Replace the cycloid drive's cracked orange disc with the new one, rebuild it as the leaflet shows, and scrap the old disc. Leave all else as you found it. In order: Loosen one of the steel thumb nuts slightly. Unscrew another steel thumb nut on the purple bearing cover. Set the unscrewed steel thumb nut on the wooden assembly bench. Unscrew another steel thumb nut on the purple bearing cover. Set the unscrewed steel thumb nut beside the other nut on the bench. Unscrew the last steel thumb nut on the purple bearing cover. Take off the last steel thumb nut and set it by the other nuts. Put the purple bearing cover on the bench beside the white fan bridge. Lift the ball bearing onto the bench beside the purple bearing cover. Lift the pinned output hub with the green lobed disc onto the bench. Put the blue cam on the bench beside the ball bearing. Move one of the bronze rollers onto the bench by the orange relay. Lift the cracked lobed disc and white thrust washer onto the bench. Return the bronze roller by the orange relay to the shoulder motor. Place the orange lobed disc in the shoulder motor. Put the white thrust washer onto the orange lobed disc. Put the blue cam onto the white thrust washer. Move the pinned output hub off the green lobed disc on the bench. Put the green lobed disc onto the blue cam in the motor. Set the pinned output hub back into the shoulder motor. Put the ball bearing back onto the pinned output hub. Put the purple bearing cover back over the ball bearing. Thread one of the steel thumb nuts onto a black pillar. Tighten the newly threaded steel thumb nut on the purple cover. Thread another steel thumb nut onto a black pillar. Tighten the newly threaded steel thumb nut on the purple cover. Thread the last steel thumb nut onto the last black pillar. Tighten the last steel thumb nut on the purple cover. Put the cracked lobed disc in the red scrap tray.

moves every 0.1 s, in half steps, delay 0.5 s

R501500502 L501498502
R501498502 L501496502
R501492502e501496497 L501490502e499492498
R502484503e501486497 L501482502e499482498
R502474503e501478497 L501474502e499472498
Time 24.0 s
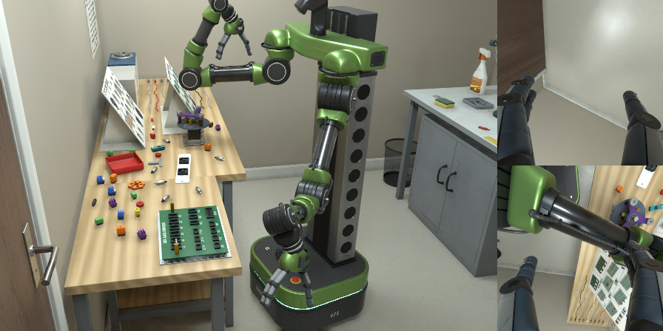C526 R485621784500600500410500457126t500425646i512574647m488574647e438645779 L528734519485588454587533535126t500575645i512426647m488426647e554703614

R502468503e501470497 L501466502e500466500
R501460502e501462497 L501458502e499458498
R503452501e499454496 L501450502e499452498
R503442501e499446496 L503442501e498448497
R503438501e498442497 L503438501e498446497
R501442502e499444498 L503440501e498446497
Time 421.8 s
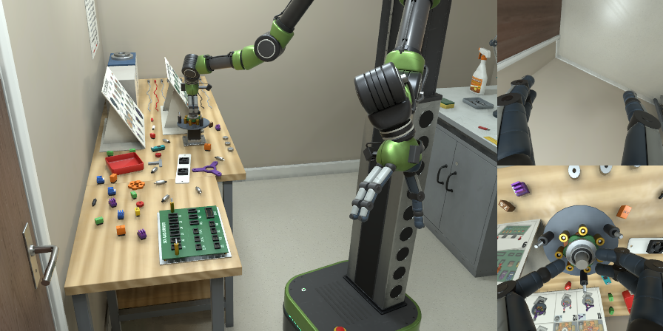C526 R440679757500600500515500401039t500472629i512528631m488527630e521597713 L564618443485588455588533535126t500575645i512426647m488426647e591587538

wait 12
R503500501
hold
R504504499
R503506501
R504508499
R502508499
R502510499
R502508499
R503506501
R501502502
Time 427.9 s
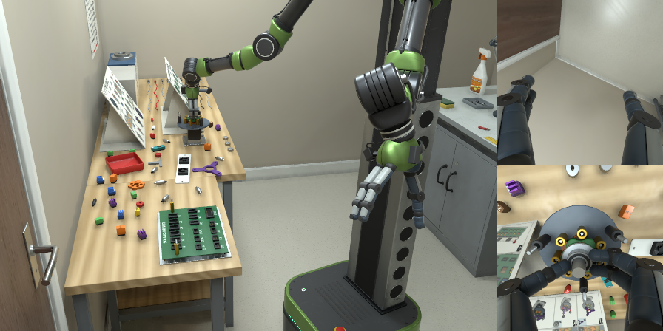C526 R440683757500600500515500401023t500479628i512519630m488519630e519596713 L564618443485588455588533535126t500575645i512426647m488426647e591587538

hold
hold
R501498502
hold
R501496502
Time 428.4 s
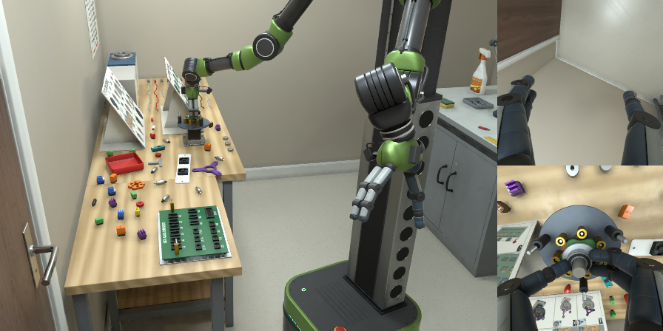C526 R440683757500600500515500401023t500479628i512519630m488519630e519596713 L564618443485588455588533535126t500575645i512426647m488426647e591587538

R501496502
R501494502
R501494502
hold
Rt500502500m500499500
Ri500499500
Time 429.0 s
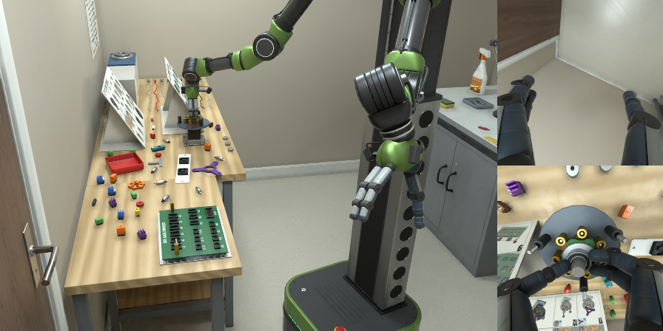C526 R440683757500600500515500401023t500479628i512519630m488519630e519596713 L564618443485588455588533535126t500575645i512426647m488426647e591587538

hold
hold
Ri500498499m500498499
hold
hold
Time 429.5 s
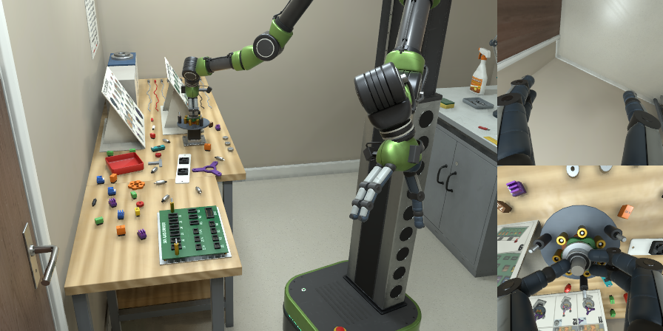C526 R440682757500600500515500401023t500479628i512519630m488518630e520596713 L564618443485588455588533535126t500575645i512426647m488426647e591587538

hold
hold
R503496501
hold
R503496501
R503496501
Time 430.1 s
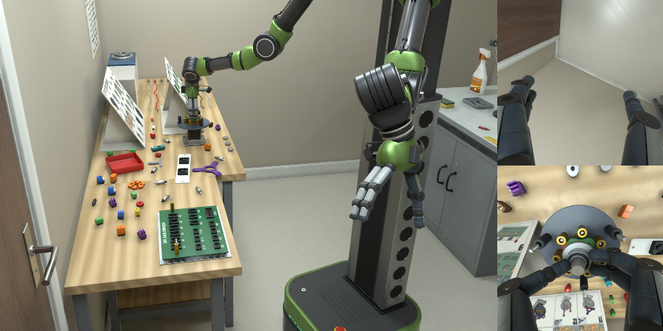C526 R440682757500600500515500401022t500479629i512519630m488519631e520596713 L564618443485588455588533535126t500575645i512426647m488426647e591587538

R503494501
R503492501
hold
hold
R501496502
hold
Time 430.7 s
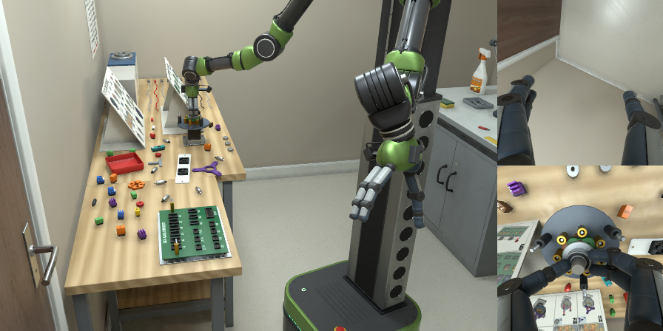C526 R440681757500600500515500401022t500479629i512519630m488519631e520597713 L564618443485588455588533535126t500575645i512426647m488426647e591587538

hold
hold
hold
hold
hold
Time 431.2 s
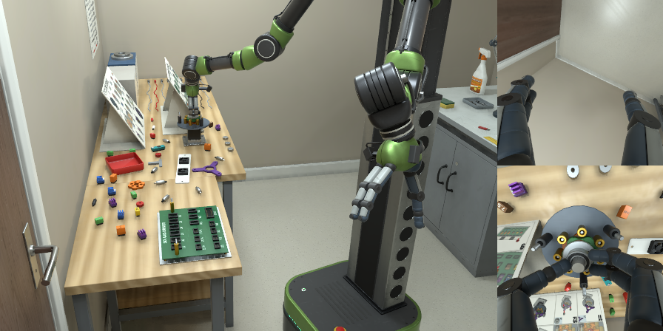C526 R440681757500600500515500401022t500479629i512519630m488519631e520597713 L564618443485588455588533535126t500575645i512426647m488426647e591587538

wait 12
Rt500502499i500499500m500499500
hold
hold
hold
hold
hold
R503498501
R503496501
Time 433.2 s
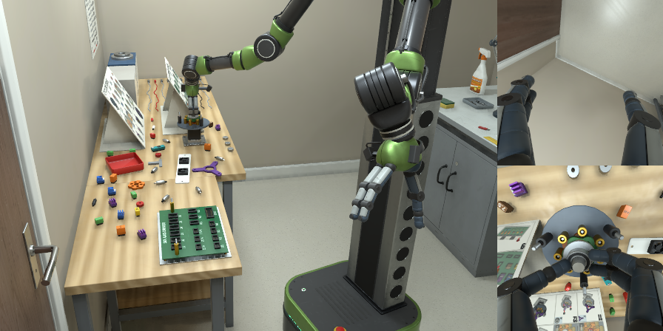C526 R440680757500600500515500401022t500479629i512519631m488519631e520597713 L564618443485588455588533535126t500575645i512426647m488426647e591587538

R503494501
R503490501
R503490501
R501488502
R501490502
R501490502
R503492501
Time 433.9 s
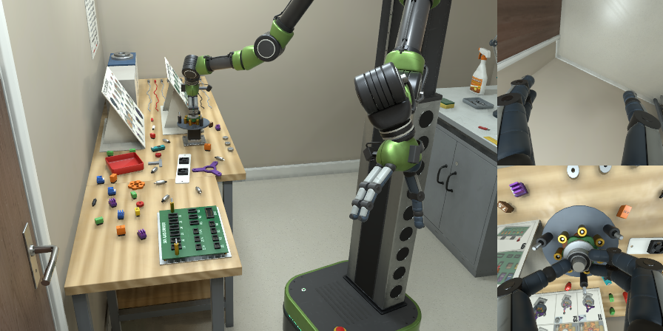C526 R440680757500600500515500401022t500480629i512519631m488519631e521597713 L564618443485588455588533535126t500575645i512426647m488426647e591587538

hold
hold
hold
R501498502
hold
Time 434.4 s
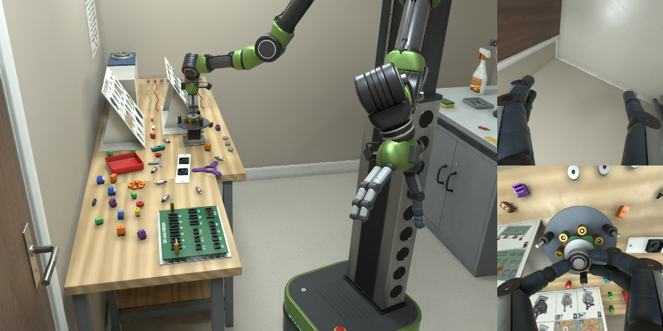C526 R440678757500600500515500401022t500480629i512519631m488519631e521597712 L564618443485588455588533535126t500575645i512426647m488426647e591587538

hold
hold
hold
R502496499
R502494499
R502494499
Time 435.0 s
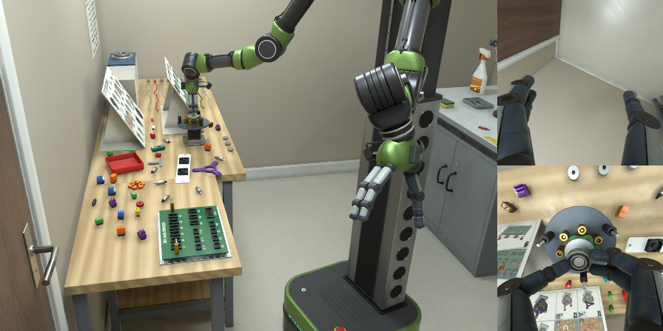C526 R440678757500600500515500401022t500480629i512519631m488519631e521598712 L564618443485588455588533535126t500575645i512426647m488426647e591587538

R501492502
R501490502
R503488501
R503486501
R503486501
R503486501
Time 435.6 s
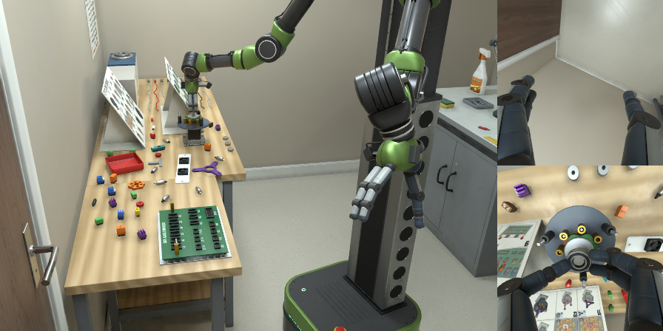C526 R440677757500600500515500401022t500480629i512519631m488519631e522598712 L564618443485588455588533535126t500575645i512426647m488426647e591587538

R503486501
R503488501
R503490501
hold
R501494502
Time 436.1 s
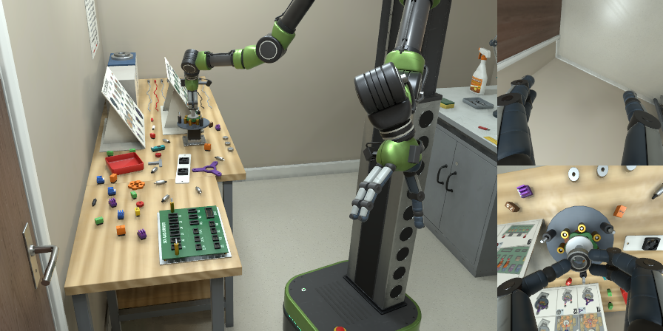C526 R440674757500600500515500401022t500480629i512519631m488519631e522598712 L564618443485588455588533535126t500575645i512426647m488426647e591587538

hold
hold
hold
hold
hold
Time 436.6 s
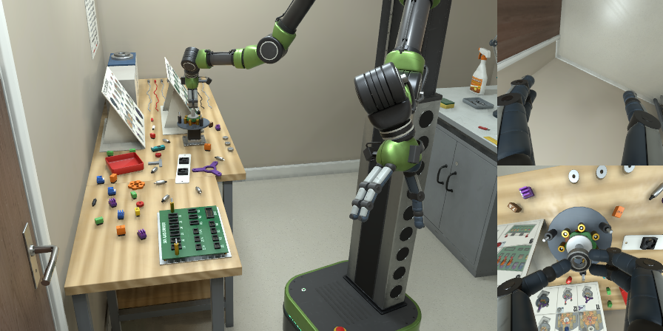C526 R440672757500600500515500401022t500480629i512519631m488519631e523599712 L564618443485588455588533535126t500575645i512426647m488426647e591587538

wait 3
R503498498
R507496495
R509496489
R513494484
R516492477
R519492472
R523492467
R527492462
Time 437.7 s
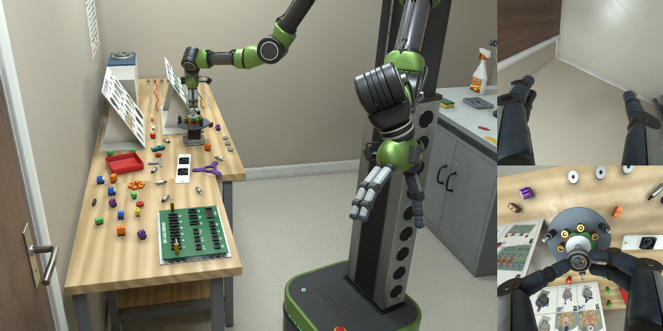C526 R440672756500600500515500401022t500480629i512519631m488519631e523599712 L564618443485588455588533535126t500575645i512426647m488426647e591587538

R532494456
R535496452
R538500447
R537504445
R539508444
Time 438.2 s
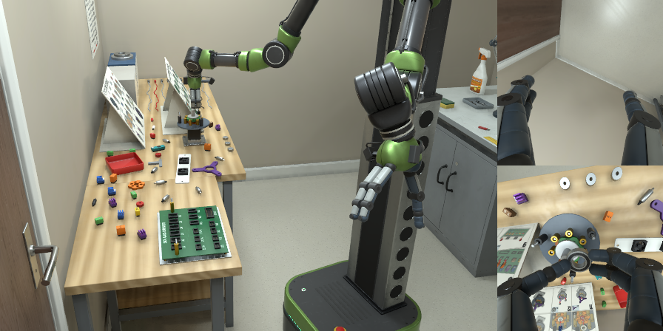C526 R444670750499600500515500401022t500480629i512519631m488519631e528602708 L564618443485588455588533535126t500575645i512426647m488426647e591587538

R540510445
R540512445
R538512447
R538512447
R540514448
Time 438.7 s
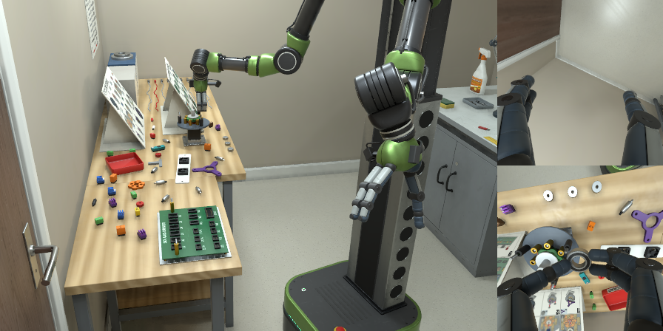C526 R452670738499600500515500401022t500480629i512519631m488519631e538606703 L564618443485588455588533535126t500575645i512426647m488426647e591587538

R541518450
R537520452
R535524452
R533528453
R532532451
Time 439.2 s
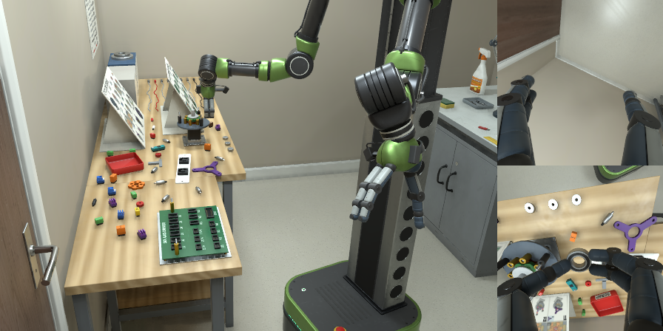C526 R460673726499600500515501401022t500480629i512519631m488519631e548609699 L564618443485588455588533535126t500575645i512426647m488426647e591587538

R532534451
R532534451
R532534451t500502499
R532534451
R531534450
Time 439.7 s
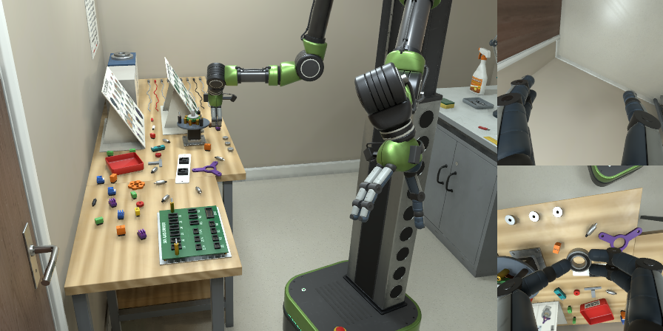C526 R468678714499600500515501401022t500480629i512519631m488519631e556611696 L564618443485588455588533535126t500575645i512426647m488426647e591587538

R531534450
R532534451
R533534453
R533534453
R530534455
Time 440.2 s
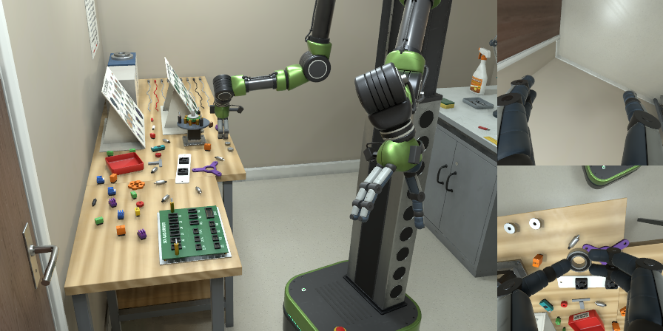C526 R474686702499600501515501401022t500480628i512519631m488519631e561611695 L564618443485588455588533535126t500575645i512426647m488426647e591587538

R528534459
R520536469
R515538480
R509538489
R507536495
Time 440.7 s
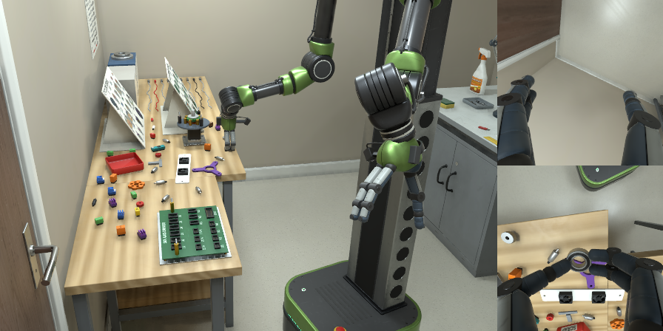C526 R481694691499600501515501401022t500480628i512519631m488519631e564611695 L564618443485588455588533535126t500575645i512426647m488426647e591587538

R502534499
R503532501
R501526502
R501520502
R501514502
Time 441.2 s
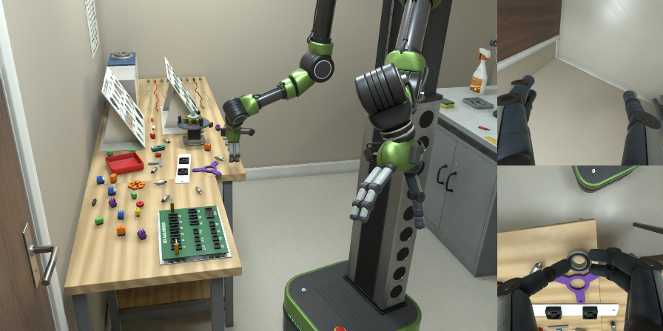C526 R485703685500600500515501401022t500480628i512519631m488519631e563611694 L564618443485588455588533535126t500575645i512426647m488426647e591587538

R502510503
hold
hold
hold
hold
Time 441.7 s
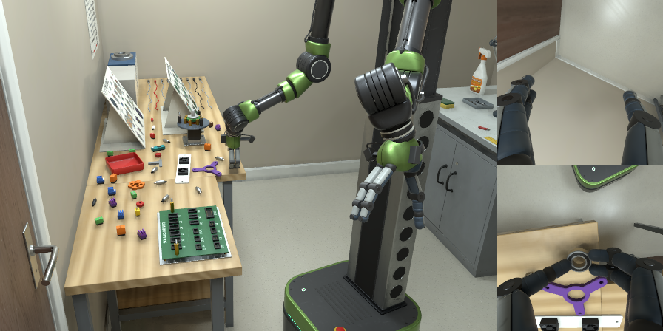C526 R485709685500600500515500401022t500480628i512519631m488519631e559611693 L564618443485588455588533535126t500575645i512426647m488426647e591587538

hold
R501500504
hold
hold
hold
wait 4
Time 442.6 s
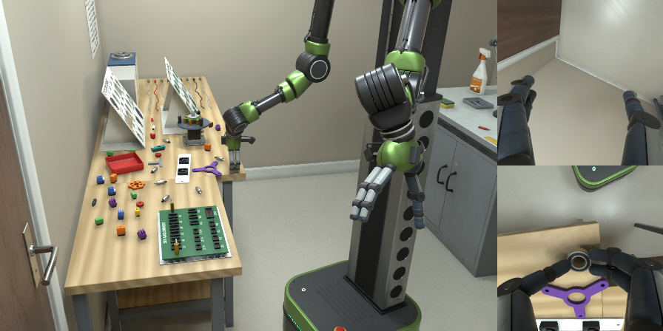C526 R485710685500600500515500401022t500480628i512519631m488519631e559611693 L564618443485588455588533535126t500575645i512426647m488426647e591587538

hold
R501500502
R501502502
R501504502
R499506503
R499508503
R499508503
R499506503
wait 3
R501500502t500501500i500499500
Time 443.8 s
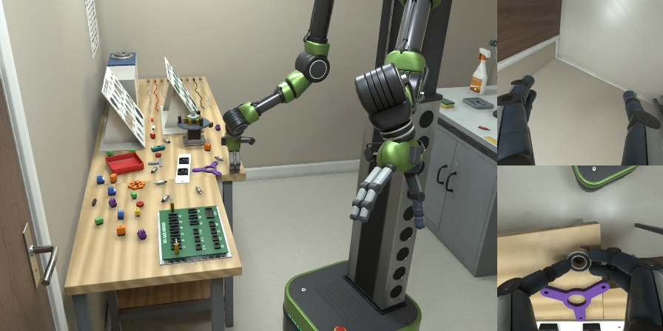C526 R485711685500600500515500401022t500480628i512519631m488519631e558611693 L564618443485588455588533535126t500575645i512426647m488426647e591587538

Rt500500501i500499500m500499500
Rt500498500i500502500m500502500
Rt500497500i500504500m500504500
Rt500495500i500506500m500506500
Rt500491500i500510500m500510500
Ri500508500
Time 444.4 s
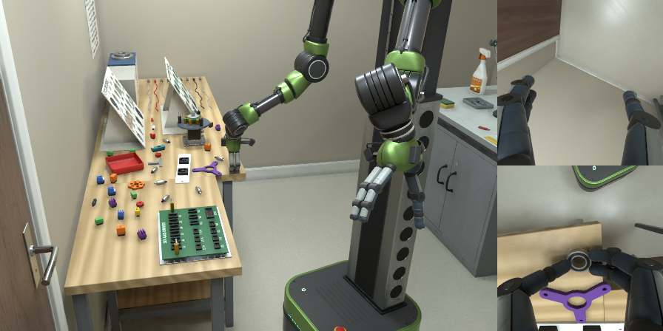C526 R485712685500600500515500401022t500480629i512519631m488519631e558611692 L564618443485588455588533535126t500575645i512426647m488426647e591587538

hold
hold
hold
hold
Rt500500501
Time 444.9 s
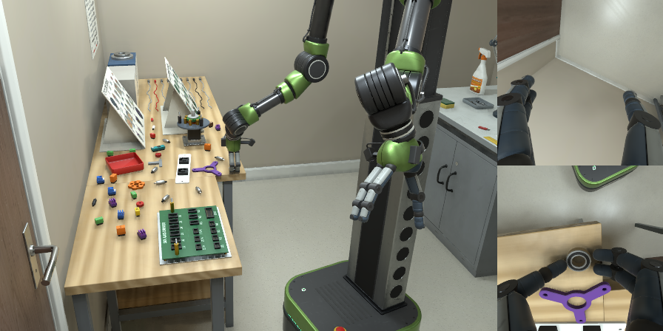C526 R485712685500600500515500401037t500472629i512527631m488526631e557611692 L564618443485588455588533535126t500575645i512426647m488426647e591587538

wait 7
R501496502
R501492504
R501488504
R501482504
R499476506
R497470507
R498468508
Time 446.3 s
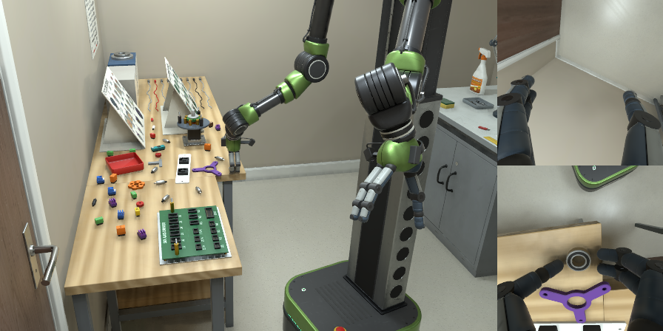C526 R485712685500600500515500401044t500469630i512530631m488530631e558611692 L564618443485588455588533535126t500575645i512426647m488426647e591587538

R497466507
R499470506
R499474506
R501482504
R499488503
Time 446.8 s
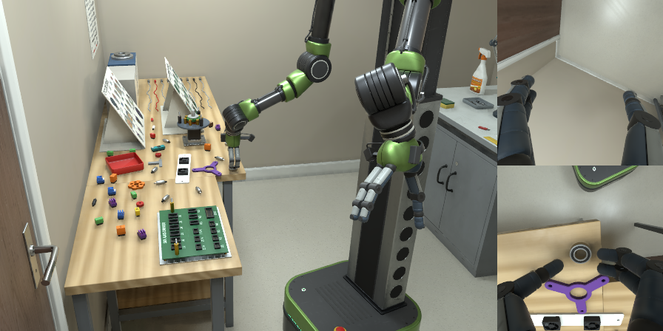C526 R485707686500600500515500401044t500469630i512530631m488530631e560611693 L564618443485588455588533535126t500575645i512426647m488426647e591587538

R499494503
hold
hold
hold
Rt500498502i500502502m500502502
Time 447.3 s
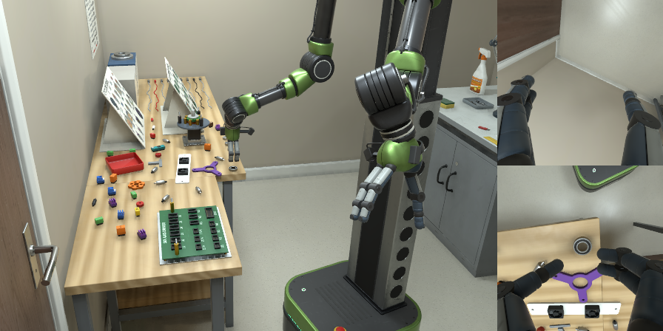C526 R484701687500600500515500401044t500469630i512530631m488530631e563611694 L564618443485588455588533535126t500575645i512426647m488426647e591587538

Rt500488510i500511509m500511509
Rt500472516i500527516m500527516
Rt500464513i500532513m500532513
Rt500470505i500527506m500527506
Ri500515501m500516501
Rt500493499i500510499m500510499
Rt500497500
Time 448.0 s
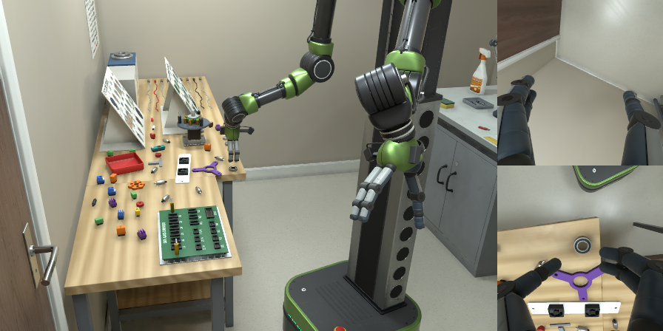C526 R484701687500600500515500401059t500462637i512537637m488537637e563611694 L564618443485588455588533535126t500575645i512426647m488426647e591587538

Ri500503500
R501498504t500510500i500490500m500491500
R497494507t500512500i500487500m500488500
R495486511500498500500t500511500i500489500m500489500
R493480517t500511499i500489499m500489499
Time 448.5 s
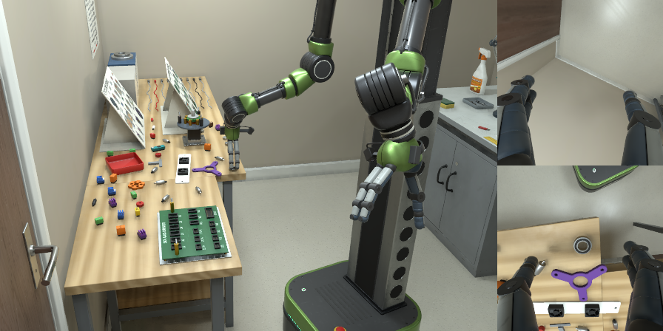C526 R484701687500600500515500401126t500426645i512572647m488573647e563611694 L564618443485588455588533535126t500575645i512426647m488426647e591587538

R490470524500496500500t500511500i500489500m500489500
R484462530t500511500i500488500m500489500
R478452535500496500500t500512500i500488500m500488500
R475446541500496500500t500511500i500488500m500488500
R473438545500494500500t500511500i500488500m500488500
R472434551500492500500t500512500i500488500m500488500
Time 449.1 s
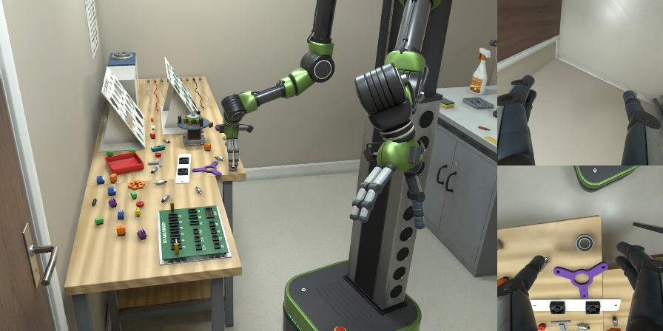C526 R483699688500600500516500401103t500439646i512560647m488559647e563611695 L564618443485588455588533535126t500575645i512426647m488426647e591587538

R470434555500492500500t500512500i500488500m500488500
R466438560500492500500t500512500i500488500m500488500
R462446565500492500500t500503500i500498500m500498500
R456454570502492499500t500506498i500495499m500495499
R452462575503492501500t500502500i500499500m500499500
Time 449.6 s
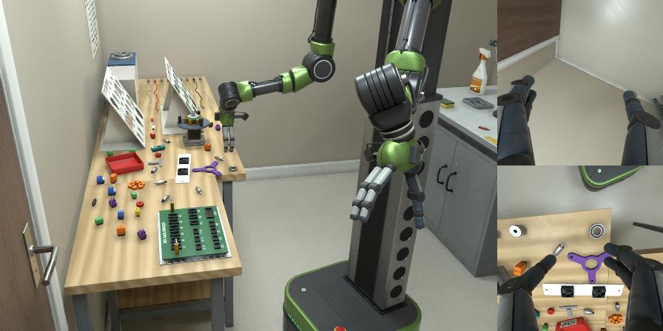C526 R478688696500600500519500402068t500457646i512541647m488542647e564611695 L564618443485588455588533535126t500575645i512426647m488426647e591587538

R449468577501492502500t500505499i500496499m500496499
R450470579501490502500t500501500i500498500m500498500
R451472580500490500500t500502500i500498500m500498500
R454472581500490500500t500500501i500500501
R453474579500492500500t500502500i500499500m500499500
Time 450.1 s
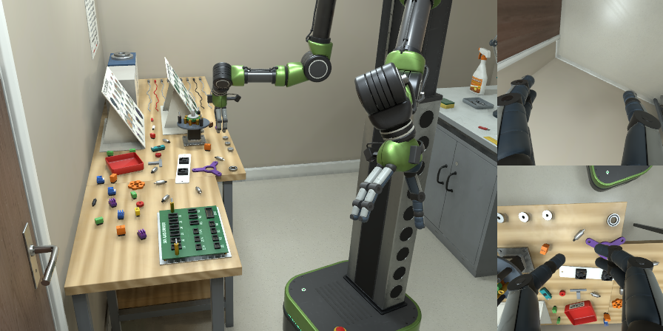C526 R470675709500600499525499403043t500470645i512529646m488530647e561611696 L564618443485588455588533535126t500575645i512426647m488426647e591587538

R451474577501492502500t500499500i500500501
R452478575501492502500t500499500
R455482572501492502500
R459488567501492502500i500500499
R466494563500494500500i500500499
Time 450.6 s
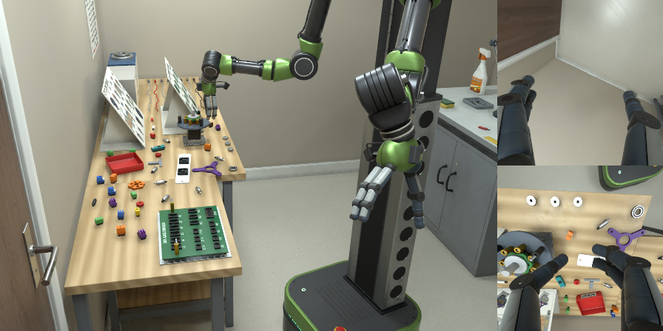C526 R459668726500600499532499405036t500473645i512526646m488526646e551610698 L564618443485588455588533535126t500575645i512426647m488426647e591587538

R469496560500494500500
R471496557501494502500
R474498550501494502500
R478502542
R481506533500496500500
